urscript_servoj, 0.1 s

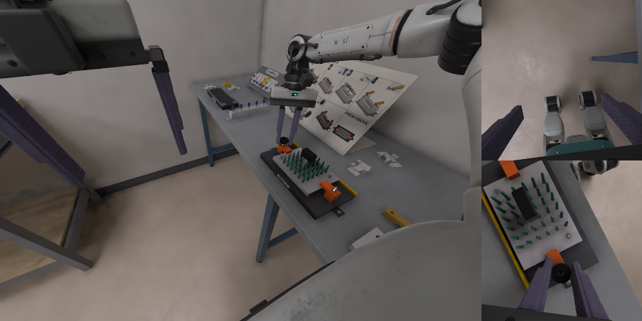R joints -51 136 35 73 -47 85 45, 489 -371 78, -17 12 -98, 57 82 0, 31. L joints 111 14 -68 90 -67 115 -94, 371 31 248, 0 0 -100, 0 -100 0, 128. Torso joints 281. Base. Head -26 43. Camera 145 -36 405, 66 -32 -68, -44 -90 0
servoj([-0.8880, 2.3811, 0.6179, 1.2752, -0.8186, 1.4801, 0.7914]) # right
rq_move(194) # right
servoj([1.9396, 0.2413, -1.1888, 1.5749, -1.1711, 2.0083, -1.6425]) # left
rq_move(0) # left
set_torso([0.281])
set_base([0.000, 0.000, 0.0000])
set_head([-0.4503, 0.7490])

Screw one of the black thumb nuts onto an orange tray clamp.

servoj([-0.8670, 2.3662, 0.5972, 1.2916, -0.7979, 1.4533, 0.9361]) # right
rq_move(255) # right
servoj([1.9413, 0.2405, -1.1882, 1.5728, -1.1703, 2.0097, -1.6430]) # left
set_torso([0.280])
set_head([-0.4475, 0.7493])
